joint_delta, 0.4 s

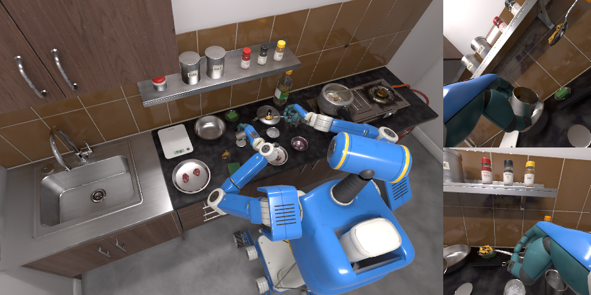R joints 49 58 -44 128 -151 65 -76, 581 -64 1082, 33 60 -73, 94 -26 21, 0, tips 18 35 106, 19 53 109, 7 44 67. L joints 29 34 -38 129 -21 -96 60, 570 157 1017, 56 19 -81, -78 -22 -59, 46, tips 16 -18 124, 21 -79 125, 3 -78 126. Torso joints 624. Base. Camera -156 522 2105, 52 -18 -84, -28 -96 3

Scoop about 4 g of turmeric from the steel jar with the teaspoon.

R453605575541502590586501t501504499i501495497m500501497 L459503571491647616540486t502464489i500518497m501518495 B500500500
